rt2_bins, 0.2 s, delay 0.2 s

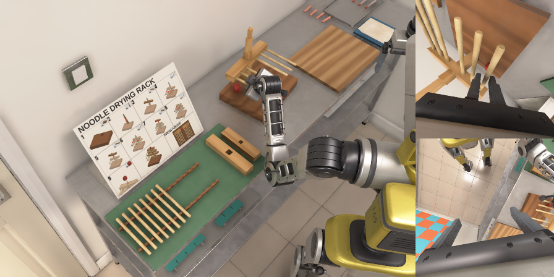R 340 29 445, 0 0 -100, 0 100 0, 110. L 502 446 143, 63 33 -70, -77 40 -50, 19. Base. Camera -570 426 1253, 58 10 -81, 17 -99 0

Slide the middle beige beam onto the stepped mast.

0 128 128 128 128 128 128 0 119 132 138 130 129 128 211 128 128 128
